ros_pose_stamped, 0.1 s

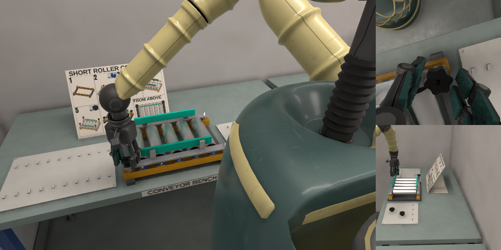R 509 293 94, 0 0 -100, 56 83 0, 49. Base. Camera -157 282 659, 79 -24 -56, -31 -95 -2
pose: {position: {x: 0.5088, y: 0.2935, z: 0.0941}, orientation: {x: -0.295, y: -0.955, z: -0.002, w: 0.002}}
gripper: {position: 0.0491}
base: {forward: 0.0000, left: 0.0000, turn_left: 0.000}

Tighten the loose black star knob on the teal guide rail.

pose: {position: {x: 0.5088, y: 0.2936, z: 0.0943}, orientation: {x: -0.295, y: -0.956, z: -0.002, w: 0.002}}
gripper: {position: 0.0519}
